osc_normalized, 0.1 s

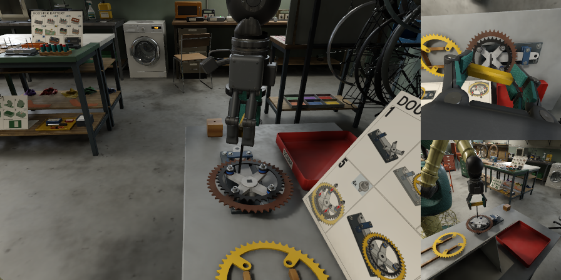R 523 -513 1071, 0 0 -100, 96 29 0, 78. Base. Camera 75 -714 1312, 74 47 -48, 53 -85 0

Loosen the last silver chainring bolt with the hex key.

[-0.013, -0.015, 0.001, 0.000, 0.001, -0.288, -0.23, 0.000, 0.000, 0.000]
